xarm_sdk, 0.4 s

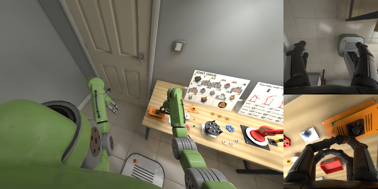R 535 -36 64, -1 0 -100, 31 95 0, 15, tips 19 8 136, 18 39 151, -18 5 139, -18 -6 140. L 355 394 165, 0 0 -100, 0 -100 0, 126, tips 18 74 147, 18 -74 147, -18 -74 147, -18 74 147. Base. Camera 104 28 792, 58 22 -79, 35 -94 0
right.set_servo_cartesian([535.0, -35.6, 64.2, -179.9, -0.3, 161.7])
right.set_gripper_position(101)
right.move_thumb(18.5, 8.3, 135.7)
right.move_index(18.4, 39.2, 151.4)
right.move_middle(-18.4, 4.9, 139.3)
right.move_ring(-18.4, -5.6, 140.0)
left.set_servo_cartesian([354.8, 393.8, 165.4, 180.0, 0.1, 0.0])
left.set_gripper_position(850)
left.move_thumb(18.4, 74.0, 146.6)
left.move_index(18.4, -74.1, 146.5)
left.move_middle(-18.4, -74.1, 146.5)
left.move_ring(-18.4, 74.1, 146.5)
base.move(0.0, 0.0, 0.0)

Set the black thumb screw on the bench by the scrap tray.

right.set_servo_cartesian([537.2, -30.3, 64.7, -180.1, 0.0, 179.5])
right.set_gripper_position(2)
right.move_thumb(18.1, 20.4, 126.7)
right.move_index(18.4, 8.8, 145.5)
right.move_middle(-18.4, -9.8, 130.7)
right.move_ring(-18.4, 9.2, 131.3)
left.set_servo_cartesian([354.6, 393.7, 165.5, 180.0, 0.1, 0.0])
base.move(0.2, -0.1, 0.0)
